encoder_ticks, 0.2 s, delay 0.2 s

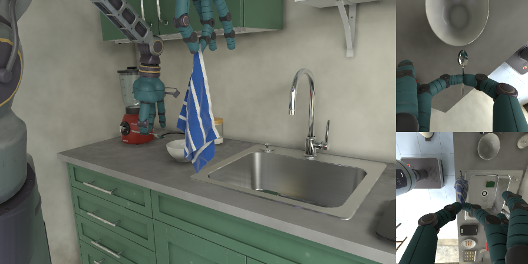R joints -30 29 -11 79 -14 78 24, 685 -42 1366, 1 0 -100, 100 -1 1, 0, tips 0 -14 232, 37 125 232, 0 12 236, -37 124 232. L joints -9 50 -22 79 -14 53 37, 781 319 1031, -3 14 -99, -83 -55 -5, 0, tips 0 16 207, 37 -145 222, 0 -8 210, -37 -141 223. Torso joints 197. Camera -83 -665 1332, 75 62 -23, 63 -78 -4
1706,2383,1923,2951,1892,2939,2322,0,0,-14,232,37,125,232,0,12,236,-37,124,232,1945,2612,1799,2952,1883,2650,2472,0,0,16,207,37,-145,222,0,-8,210,-37,-141,223,197

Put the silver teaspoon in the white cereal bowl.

1708,2380,1921,2954,1890,2942,2319,0,0,11,221,37,124,232,0,-26,216,-37,125,232,1865,2733,1769,2798,1864,2735,2572,0,0,14,207,37,-151,217,0,-5,208,-37,-141,224,197
